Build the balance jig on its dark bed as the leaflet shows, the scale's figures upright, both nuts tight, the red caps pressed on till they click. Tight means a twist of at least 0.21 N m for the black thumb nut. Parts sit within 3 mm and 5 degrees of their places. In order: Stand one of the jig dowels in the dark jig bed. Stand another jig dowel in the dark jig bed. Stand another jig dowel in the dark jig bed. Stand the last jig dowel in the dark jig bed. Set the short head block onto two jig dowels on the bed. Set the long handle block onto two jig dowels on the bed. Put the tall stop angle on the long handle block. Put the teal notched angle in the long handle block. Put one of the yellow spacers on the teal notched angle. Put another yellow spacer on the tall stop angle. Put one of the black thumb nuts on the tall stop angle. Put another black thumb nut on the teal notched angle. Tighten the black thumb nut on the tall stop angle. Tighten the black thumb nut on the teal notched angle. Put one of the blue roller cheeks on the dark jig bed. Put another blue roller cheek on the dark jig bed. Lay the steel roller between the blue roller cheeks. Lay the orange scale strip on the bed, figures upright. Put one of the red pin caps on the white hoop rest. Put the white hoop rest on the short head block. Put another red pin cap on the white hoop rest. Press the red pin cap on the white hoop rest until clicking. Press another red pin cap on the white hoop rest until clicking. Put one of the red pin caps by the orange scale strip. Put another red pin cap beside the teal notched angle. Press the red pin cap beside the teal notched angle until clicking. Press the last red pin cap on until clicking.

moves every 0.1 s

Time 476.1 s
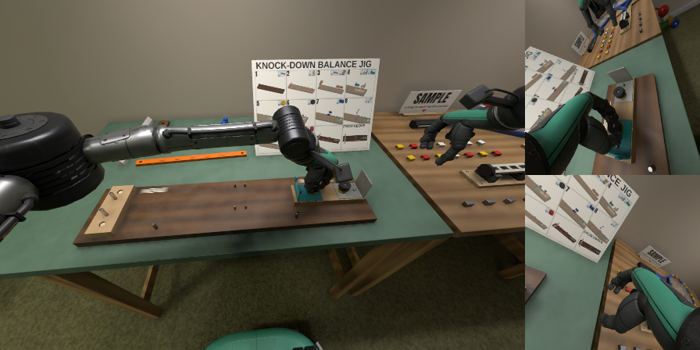C545 R606575341501600500511500599046t515516624i524578626m507577625r490540566l479539559e628534236 L534594328499600500415500447022t515471624i523435625m506434624r490459557l478459552e432542292 E495538

L500499500500534499500
L500499500500535499500t500484496i500507498r499498499
L500499499500535500500
L501500499500535500500t499485496m501506498
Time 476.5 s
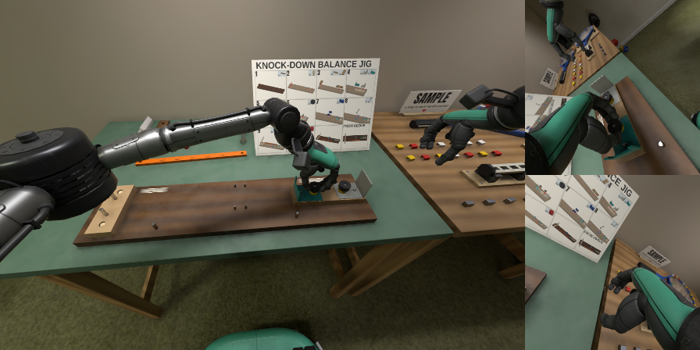C545 R606575341501600500511500599046t515516624i524578626m507577625r490540566l479539559e628534236 L534594328500600500400500494022t515472624i524435625m506434625r490457556l478458551e435547292 E495538

L501500499500535500500t499487496i499506498
L500499499500535500500t499488496m500505498
L500500499500535500500t500489497i499504499e533492502
L500500499500532500500e534483502
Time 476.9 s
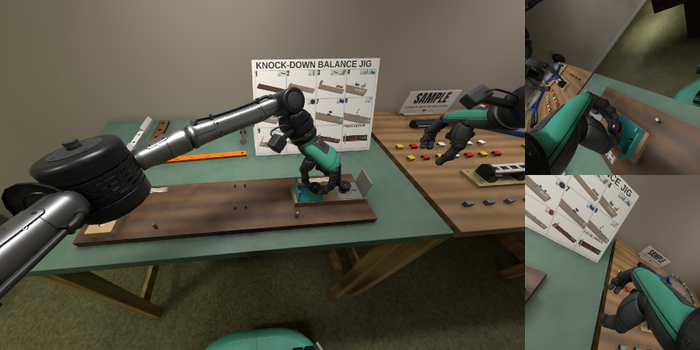C545 R606575341501600500511500599046t515516624i524578626m507577625r490540566l479539559e628534236 L534594328501600500410501543022t514472624i524436625m506434624r490457555l478458551e447548292 E495538

L500499500501527501500t500486497i499505499e533483499
L500499500501518501500t500485496i499506498e524490498
Lt500484496i499507498m500507498
L500500499500502501500t500486496m500506498
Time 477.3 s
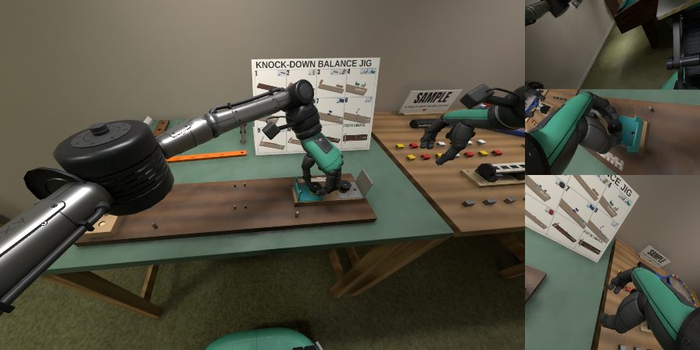C546 R606575341501600500511500599046t515516624i524578626m507577625r490540566l479539559e627534236 L533594328501600500425501566022t514472624i524436625m506434624r490457555l478458551e456544292 E495538

Li499506498
Lt500488497i499505499m500505499
Lt500495499i500502500m500502500
Lt500501500i500499500m500499500
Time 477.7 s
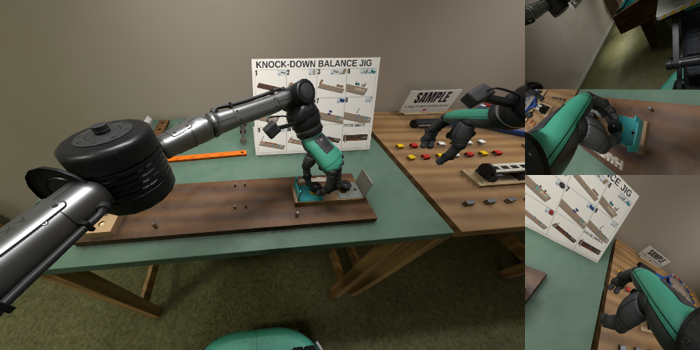C546 R606575341501600500511500599046t515516624i524578626m507577625r490540566l479539559e628534236 L534594328500600500425500566022t514472624i524436625m506434625r490457555l478458551e456544292 E495538

hold
L500500500t500501500i500498500m500498500
Lt500501500i500498500m500498500
Lt500503500i500496500m500496500
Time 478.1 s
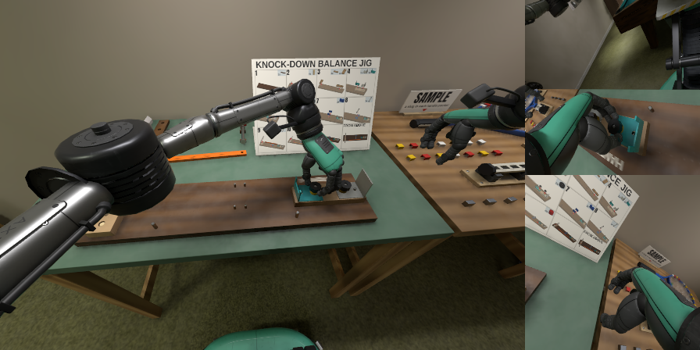C546 R606575341501600500511500599046t515516624i524578626m507577625r490540566l479539559e628534236 L534594328500600500425500566026t514475624i524434625m506432625r490457555l478458551e456544292 E495538

Lt500505500i500495500r500502504l501502503
Lt501504500m500497500l500501503
Lt501502500i500497500r500502507l500501504
Lr500500504l500501502
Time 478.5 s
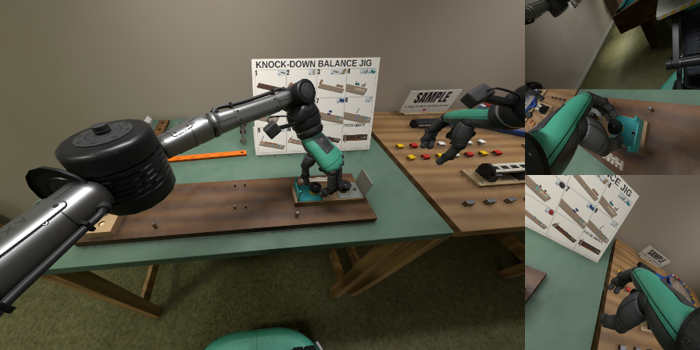C546 R606575341501600500511500599046t515516624i524578626m507577625r490540566l479539559e627534236 L534594328500600500425500566035t515479624i524429625m506428625r490459560l478459554e456544292 E495538

L500500500500491500500r500500503l501503504
L500500500500479500500r500500502l501502503
L499499501500468500500r500500502l501501503
L499499501501462499500r500500502e457493502
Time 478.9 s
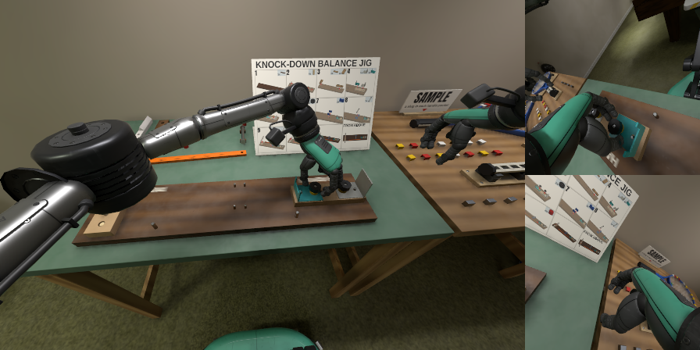C546 R606575341501600500511500599046t515516624i524578626m507577625r490540566l479539559e627534236 L534594328499600500410499544036t515479624i524428625m506428625r490459564l479462558e447544293 E495538

L499499500501458499500r500500502e460486500
L500499499500457499500l500499501e468480499
L501499499500458499500r500501501e479473498
L501500500500460499500e489469498
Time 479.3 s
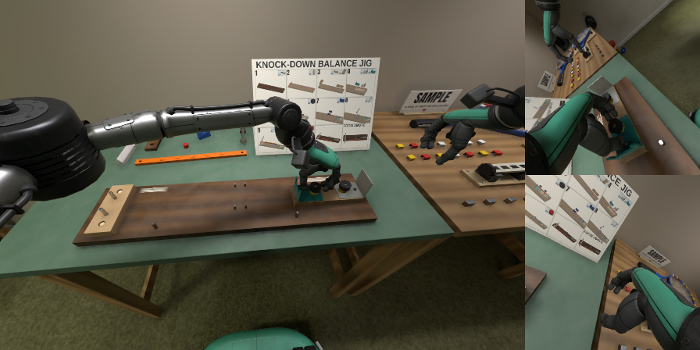C546 R606575341501600500511500599046t515516624i524578626m507577625r490540566l479539559e628534236 L534594328499600501400499491036t515479624i524428625m506428625r490459566l479461559e434536292 E495538

L500499500500461499500e496475498
L500500499499460500500e502485499
L500499500500458500500
L500499501500457500500
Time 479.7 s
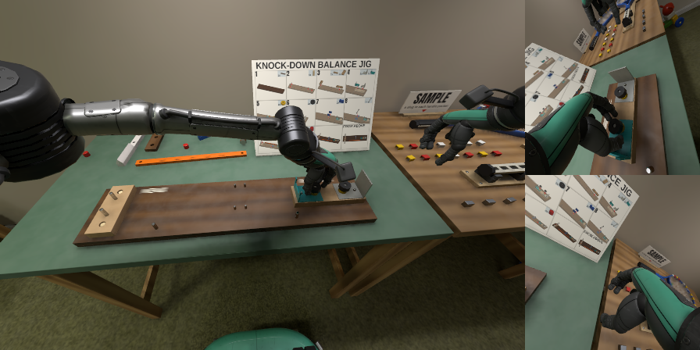C545 R606575341501600500511500599046t515516624i524578626m507577625r490540566l479539559e628534236 L534594328500600500426500432036t515479624i524428625m506428625r490460566l479461559e435528292 E495538

L500500501500457500500
L501500500500457500500e529495501
L500499500501456500500e532504501
L500499500501456501500e532524502
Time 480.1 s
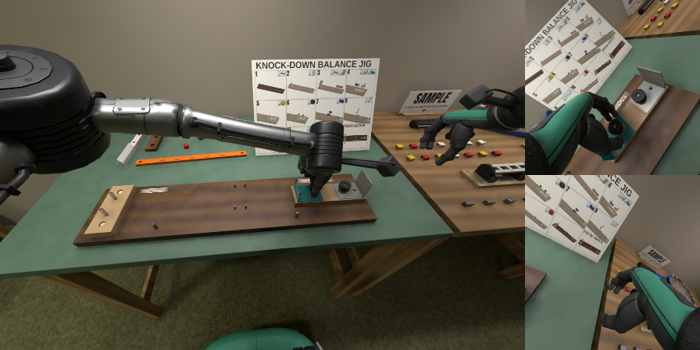C545 R606575341501600500511500599046t515516624i524578626m507577625r490540566l479539559e627534236 L534594329501600500480501402036t515479624i524428625m506428625r490460566l479461559e445527293 E495538

L500500500500459501500e532538501
L499501500499464501500e530540498
L499499500499473501500e524525496
L499501498499486501500
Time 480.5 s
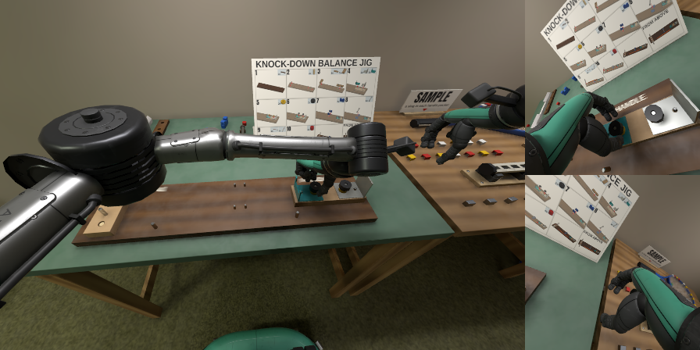C546 R606575341501600500511500599046t515516624i524578626m507577625r490540566l479539559e627534235 L534593329501600501527500404036t515479624i524428625m506428625r490460566l479461559e456540292 E495538

hold
hold
Lt500498500
Lt501494499i500502500m500502500r500500499l500500499
L500500500t500496500i500503500m500504500r501500500l500501500
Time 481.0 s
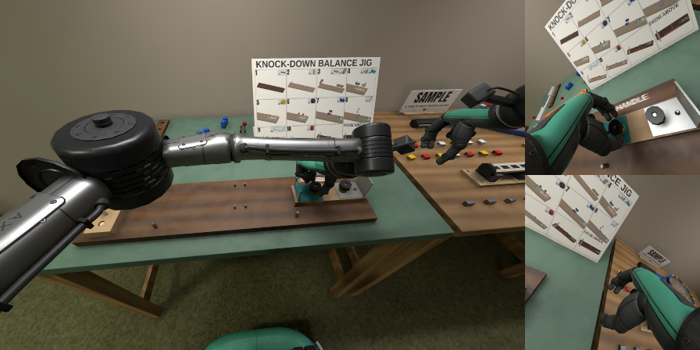C546 R606575341501600500511500599046t515516624i524578626m507577625r490540566l479539559e628534235 L534594328500600500533500406033t515477624i524428625m506428625r490460566l479461559e457541292 E495538

Lt500496500i500504500r500500501
Lt500502500i500504500m501504500r500500501l500500501
Lt500502500i500504500m501504500
Lt500499500i500499500m500499500
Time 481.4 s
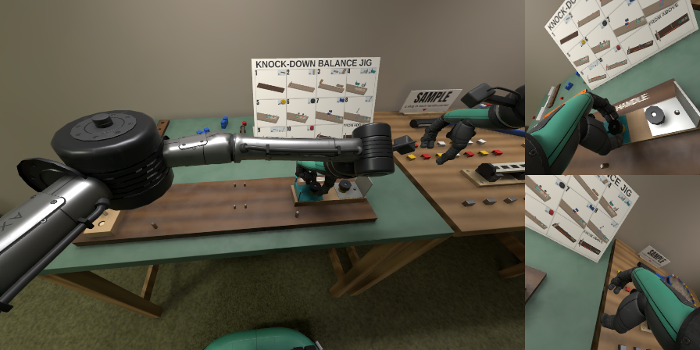C546 R606575341501600500511500599046t515516624i524578626m507577625r490540566l479539559e628534236 L534594329500600500533500406028t515477624i524433625m507433625r490460566l478461560e457541292 E495538

Lt501492499i500501500m500501500r500500499l500500499
Lt501484497i499504499m499504498r500500497l501500497
Lt502479494i499509498m500509497
Lr500500497l501499497
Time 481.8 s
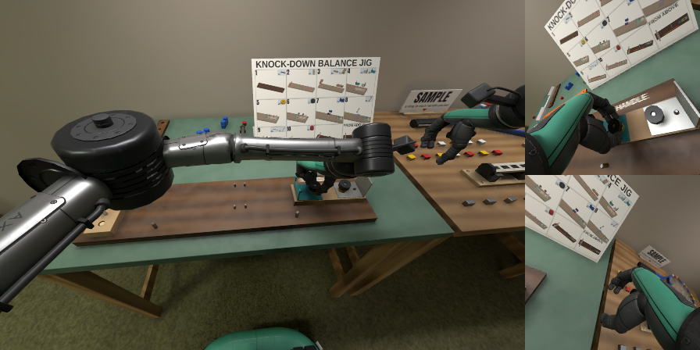C546 R606575341501600500511500599046t515516624i524578626m507577625r490540566l479539559e627534236 L534594329500600500533500406022t515471624i524434625m506434625r490460564l479461557e457541292 E495538

Lt502482495i499509498m500509497r500500497l501500497
L500499500500504500500r500500497
L500499500500513500500r500500497l500500498
L500499500500523500500t501483495i499508498m500508498r500500497l500500498
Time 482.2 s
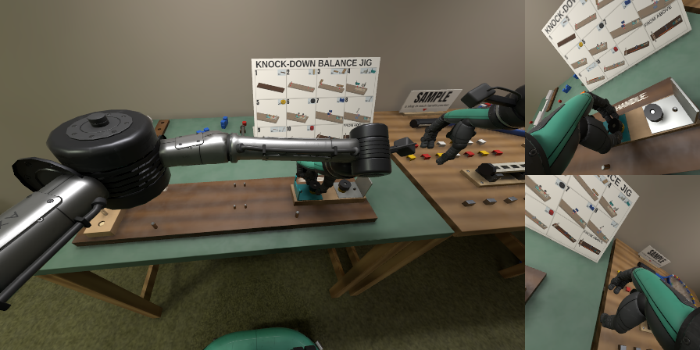C546 R606575341501600500511500599046t515516624i524578626m507577625r490540566l479539559e627534236 L534594328500600500525500403021t516471624i524434625m506435625r490460561l479461554e455541292 E495538

L500500500500530500500t501485496i499507498m500506498l500500498
L500500500500533500500t501487496i499506498r500499497l500499498e470496502
L500499500500534499500t500488497i499505499m500505498e470497501
L501500500500535499500t500489497m500504498l500499499e471499500
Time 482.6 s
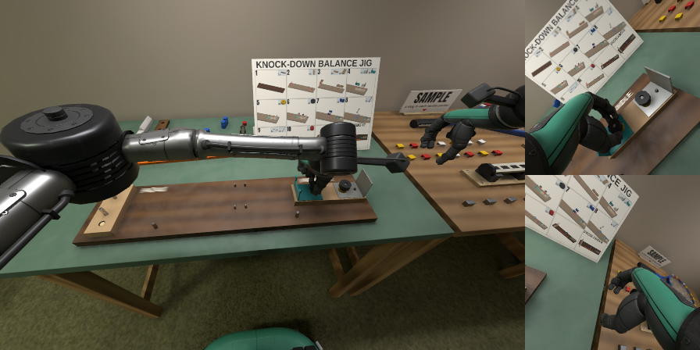C546 R606575341501600500511500599046t515516624i524578626m507577625r490540566l479539559e628534236 L534594329499600500486500401022t516472624i524434625m506435625r490460558l479460552e443540293 E495538

L501500500500535500500i499504499r500499499l500499499
L500499500500535500500t500490498m500504499
L500499499500535499500r500499499l500499499
L500500499499534499500
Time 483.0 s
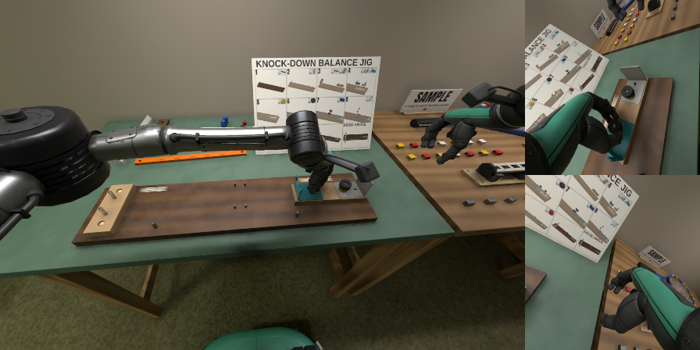C546 R606575341501600500511500599046t515516624i524578626m507577625r490540566l479539559e628534235 L534593328499600501439500421022t516472624i524434625m506435625r490459557l478459551e434541292 E495538

L500500499500534500500
L500500499500535500500t499490497r499498499
L500500499500535500500t498491497m500503499
L501500499500535500500i500504499
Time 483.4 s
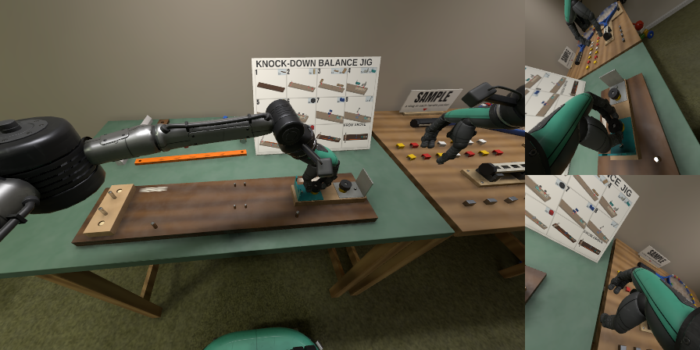C546 R606575341501600500511500599046t515516624i524578626m507577625r490540566l479539559e628534235 L534593328500600500406500465022t517472624i523434625m506435625r490457556l478458551e432544292 E495538

L501500499500535500500e513509500
L500499499500535500500t497488497i499505499m500504499
L500499500500535500500t496486497i499505499m500506498
L500500500500535500500t496486496
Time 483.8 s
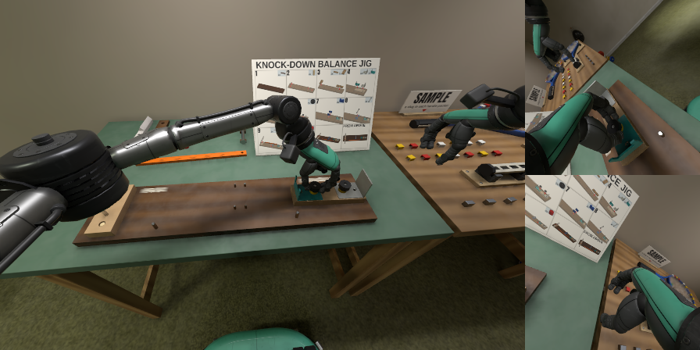C545 R606575341501600500511500599046t515516624i524578626m507577625r490540566l479539559e628534236 L534594328500600500401500515021t519471624i523436625m506435625r490457556l478458551e439548292 E495538

L500500500500536500500t494488497i500504499e534497501
L500500499500534500500t492490497i500503499m501505498e535487501
L501500499500530501500t491492497i500502499m501504498e535483500
L500500499500522501500i500501500m501503499e529489498
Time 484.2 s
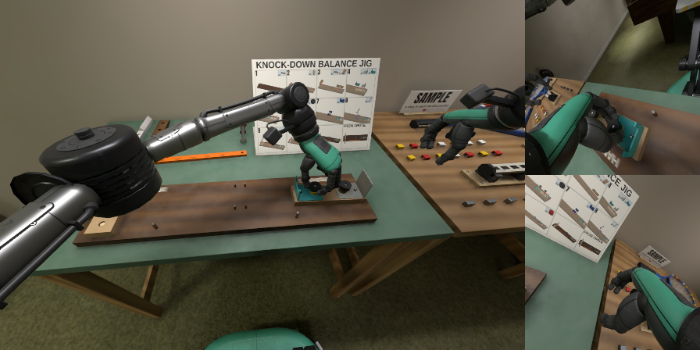C546 R606575341501600500511500599046t515516624i524578626m507577625r490540566l479539559e628534236 L534594328501600500419501558021t520471624i523437624m506434625r490457556l478458551e452545292 E495538

L500499500501511500500t491492497
L501499501t491491498i500501500m500504499
Lt491490497m500505498
hold
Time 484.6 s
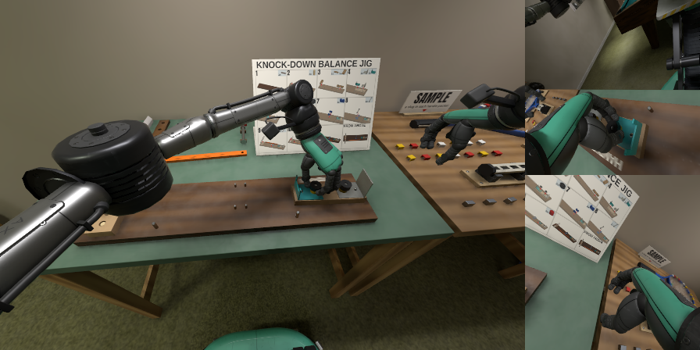C545 R606575341501600500511500599046t515516624i524578626m507577625r490540566l479539559e628534236 L534594328501600500425501566020t520471624i523437625m506435625r490457556l478458551e456544292 E495538

Lt495495499m500503499
Lt499500500i500499500m500500501
Lt500501500m500499500
Lt499501500i500497500m500498500
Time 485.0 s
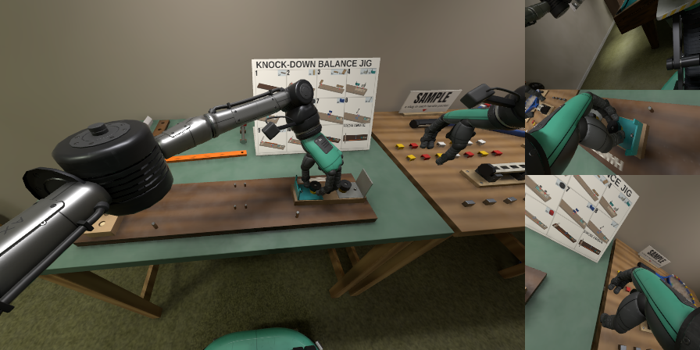C545 R606575341501600500511500599046t515516624i524578626m507577625r490540566l479539559e628534236 L534594328501600500425501566022t522473624i523437624m506434625r490457556l478458551e456544292 E495538

Lt498502499i500497500m500497499
Lt497502499i500496500m500496500
Lt495506500i500494501m500495500r500501502l500501501
L500500501500500501500t494506501i500494501r500502506l501502505
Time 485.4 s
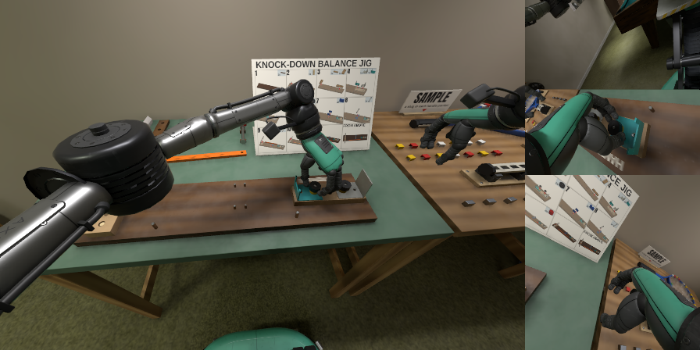C546 R606575341501600500511500599046t515516624i524578626m507577625r490540566l479539559e628534236 L534594328501600500425501566028t521475624i523434624m506431625r490457556l478458551e456544292 E495538

Lt495505501i500495501r500501504l500502504
Lt497501500m500499500r500503504l501501506
L499500500500495500500r500502504l500501504
L499500500500485500500l501501504
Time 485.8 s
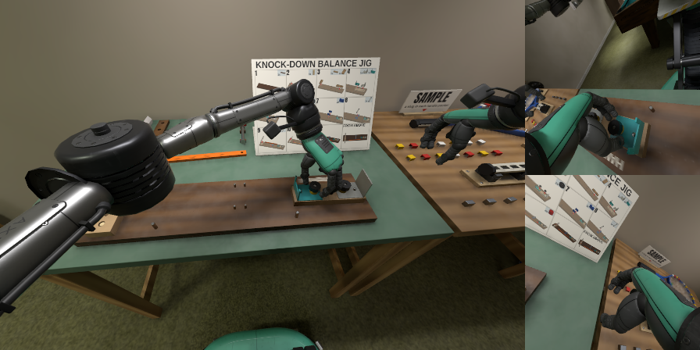C546 R606575341501600500511500599046t515516624i524578626m507577625r490540566l479539559e627534236 L534594328500600500424500565037t515480624i523428626m506428625r490460561l478461556e455544292 E495538

L499500500501475500500l500500502
L500499500500468500500r500500502e462496503
L500499500500464500500l500500501e463491501
L500500500500462500500r500499502e467487499
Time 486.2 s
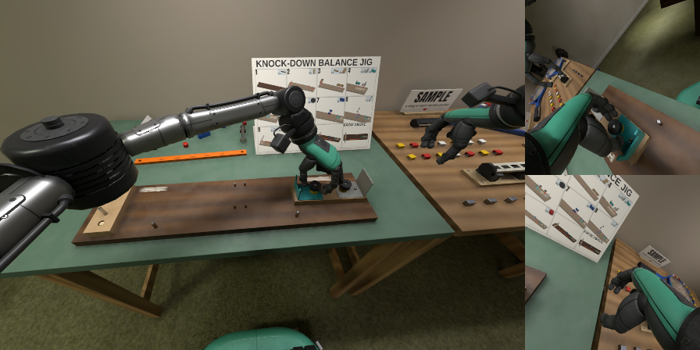C546 R606575341501600500511500599046t515516624i524578626m507577625r490540566l479539559e628534235 L534594328499600500403499526036t515479624i523428626m506428625r490461565l478461559e441542293 E495538

L500499499500462499500e473481498
L500500499500462499500e481475498
L500499500500464499500e489471498
L500499500500468499500
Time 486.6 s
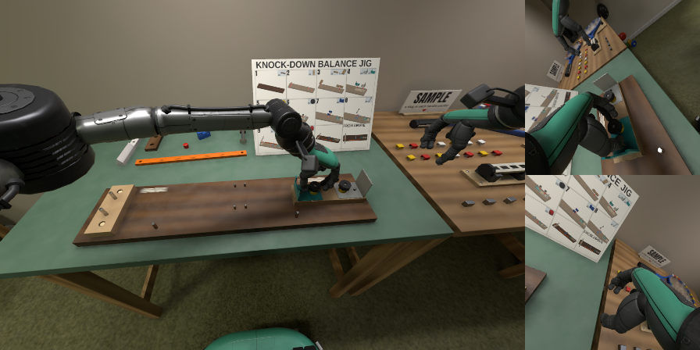C545 R606575341501600500511500599046t515516624i524578626m507577625r490540566l479539559e628534236 L534594328500600501404500472036t515479624i523428626m506428625r490460566l479461560e433533292 E495538

L500499500500477500500
L500499500500488500500
hold
hold
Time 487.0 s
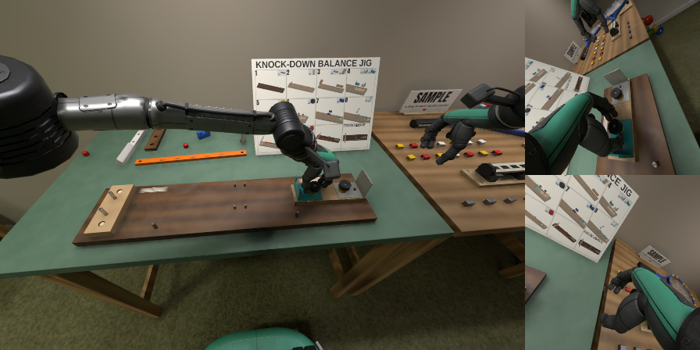C546 R606575341501600500511500599046t515516624i524578626m507577625r490540566l479539559e627534236 L534594328500600501412501452036t515479624i523428626m506428625r490460566l479461560e433527292 E495538

hold
L500500499
Lt500498500i500502500
Lt500494499i500504499m500502499r500500498l500499498
L500500500t500498500i500502500m500501500r501500500l501500500
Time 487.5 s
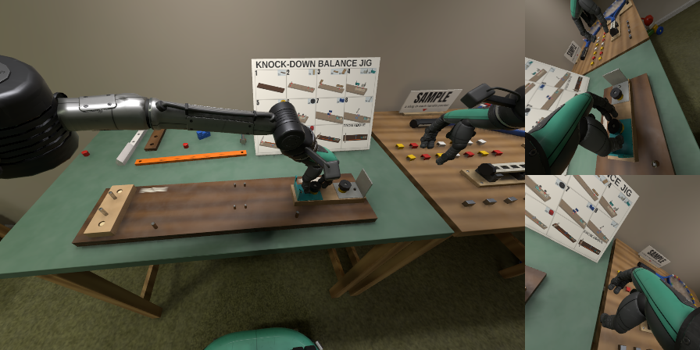C546 R606575341501600500511500599046t515516624i524578626m507577625r490540566l479539559e627534236 L534594328500600501412501452034t515477624i523429625m506428625r490460566l478461559e433527292 E495538

Lt501490498i500505499m500505499r500500499l500500499
Lt500498501i500503501m500503501r500500501l500500501
Lt500498501i500504500m500504501
Lt499504501i500504500m500503501
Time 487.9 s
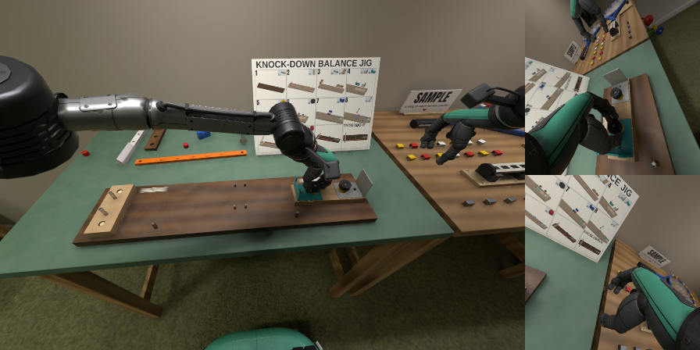C546 R606575341501600500511500599046t515516624i524578626m507577625r490540566l479539559e628534236 L534594328500600501412500452026t515474624i524433625m506432625r490460566l479461559e433528292 E495538

Li500505500m500505500
Lt500496499i500502499m500502499
L500500499t501485497i499505499m500505498r500500498l501500498
Lt502479495i499507498m500507497r500500497
